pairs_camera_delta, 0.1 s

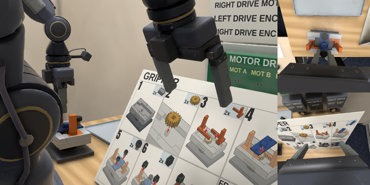R 92 -3 507, 32 83 46, 61 19 -77, 110. L -225 44 888, -1 97 23, 54 20 -82, 24. Base. Camera 379, 1 -98 -22

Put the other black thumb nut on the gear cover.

R: position x=+0 y=+0 z=+0 | L: position x=-18 y=+13 z=-7 rotation rx=-0.5 ry=-0.5 rz=+0.1 grip=-24 | base forward=+0 left=+0 turn_left=+0.0
